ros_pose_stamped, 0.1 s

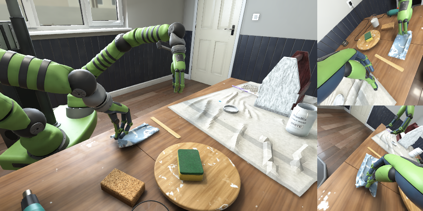R 448 -302 48, -3 -3 -100, 68 73 -4, 0, tips 14 34 146, 23 47 143, 6 48 144. L 668 -62 146, -2 8 -100, -22 97 9, 37, tips 15 -15 147, 23 -67 143, 6 -67 144. Camera 613 -816 440, -3 89 -46, 100 4 1
right_pose: {position: {x: 0.4478, y: -0.3023, z: 0.0476}, orientation: {x: -0.367, y: -0.930, z: 0.020, w: 0.007}}
right_gripper: {position: 0.0000}
right_thumb: {thumb_x: 0.0144, thumb_y: 0.0343, thumb_z: 0.1458}
right_index: {index_x: 0.0230, index_y: 0.0474, index_z: 0.1428}
right_middle: {middle_x: 0.0057, middle_y: 0.0477, middle_z: 0.1435}
left_pose: {position: {x: 0.6677, y: -0.0615, z: 0.1458}, orientation: {x: 0.110, y: -0.993, z: -0.042, w: 0.007}}
left_gripper: {position: 0.0371}
left_thumb: {thumb_x: 0.0149, thumb_y: -0.0150, thumb_z: 0.1465}
left_index: {index_x: 0.0235, index_y: -0.0673, index_z: 0.1435}
left_middle: {middle_x: 0.0063, middle_y: -0.0670, middle_z: 0.1436}

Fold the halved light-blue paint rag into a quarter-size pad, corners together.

right_pose: {position: {x: 0.4536, y: -0.2954, z: 0.0536}, orientation: {x: -0.363, y: -0.931, z: 0.041, w: 0.015}}
right_thumb: {thumb_x: 0.0156, thumb_y: 0.0463, thumb_z: 0.1448}
right_index: {index_x: 0.0217, index_y: 0.0417, index_z: 0.1405}
right_middle: {middle_x: 0.0055, middle_y: 0.0443, middle_z: 0.1415}
left_pose: {position: {x: 0.6674, y: -0.0617, z: 0.1457}, orientation: {x: 0.110, y: -0.993, z: -0.043, w: 0.006}}
left_gripper: {position: 0.0374}
left_thumb: {thumb_x: 0.0150, thumb_y: -0.0150, thumb_z: 0.1465}
left_index: {index_x: 0.0235, index_y: -0.0673, index_z: 0.1434}
left_middle: {middle_x: 0.0063, middle_y: -0.0668, middle_z: 0.1436}
